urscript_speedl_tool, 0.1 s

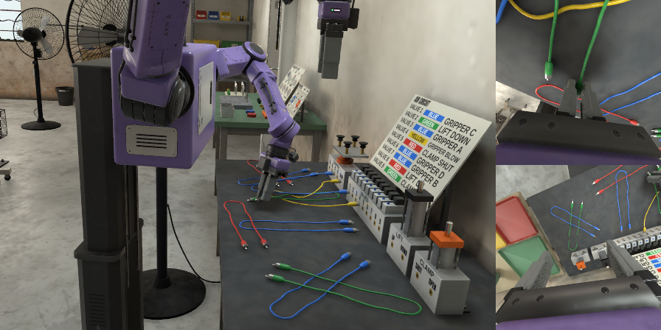R 158 83 906, 0 100 0, 8 0 100, 94. L 74 500 1297, -23 96 -16, 56 0 -83, 13. Base. Camera 541, 2 30 95, 100 -5 0

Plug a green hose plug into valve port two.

speedl(in_tool([0.000, 0.000, 0.000, 0.00, 0.00, 0.00]), a=5) # right
rq_move(0) # right
speedl(in_tool([0.012, 0.047, -0.029, -0.18, 0.01, -0.62]), a=5) # left
rq_move(255) # left
set_base([0.000, 0.000, 0.00])
